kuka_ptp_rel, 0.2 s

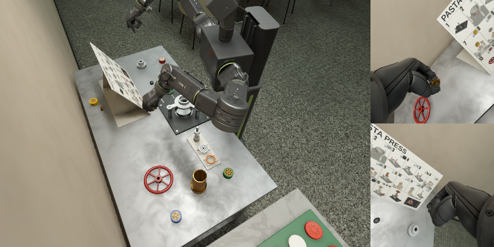R joints 152 69 -123 120 92 -78 49, 453 -288 314, 0 0 -100, 100 -2 0, 0, tips 18 37 68, 14 41 105, 5 37 62, -8 34 55, -19 32 50. L joints 137 58 -122 136 76 -73 83, 437 194 215, 0 0 -100, -100 -9 0, 10, tips 13 -26 104, 19 -49 106, 6 -50 105, -9 -36 47, -18 -35 42. Torso joints 585. Base. Camera 433 822 916, -14 -58 -80, -97 23 0

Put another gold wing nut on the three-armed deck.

R: PTP_REL {A1 -0.22, A2 -0.17, A3 -0.08, A4 -0.27, A5 -0.02, A6 0.20, A7 -0.10}
L: PTP_REL {A1 -0.19, A2 -0.17, A3 -0.03, A4 -0.30, A5 -0.03, A6 0.14, A7 -0.10}
L: GRIP(0.0)
SET_base({forward -52.0, left -5.8, turn_left 4.79})
